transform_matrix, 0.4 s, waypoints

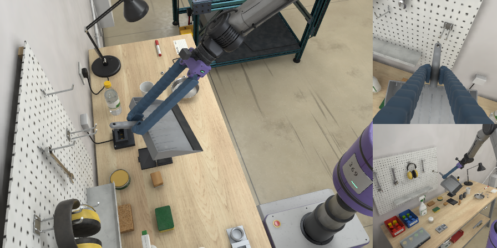R 904 -262 435, 73 11 -68, 21 -98 6, 21. Camera 873 354 1270, -12 -56 -82, -97 23 -1
matrix: 0.655 0.206 0.727 0.904 0.179 -0.977 0.115 -0.262 0.734 0.055 -0.677 0.435; gripper: 0.021

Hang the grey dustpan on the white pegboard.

matrix: 0.655 0.115 0.747 0.942 0.117 -0.992 0.049 -0.270 0.746 0.055 -0.663 0.453; gripper: 0.000
